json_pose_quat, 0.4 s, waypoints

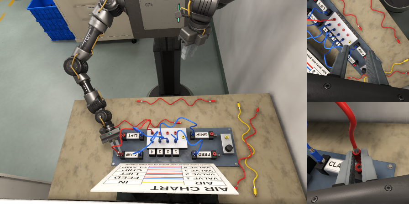R 721 -251 97, 82 41 -40, 45 -89 0, 12. L 420 107 498, 11 -21 -97, -58 78 -23, 30. Base. Camera 948 51 1048, -49 -12 -87, -5 99 -11
{"right": {"position": [0.721, -0.251, 0.097], "rotation": [0.126, -0.813, -0.192, -0.535], "gripper": 0.012}, "left": {"position": [0.420, 0.107, 0.498], "rotation": [0.018, -0.308, 0.944, -0.117], "gripper": 0.030}, "base": [0.000, 0.000, 0.000]}

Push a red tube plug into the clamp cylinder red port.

{"right": {"position": [0.716, -0.249, 0.090], "gripper": 0.000}}
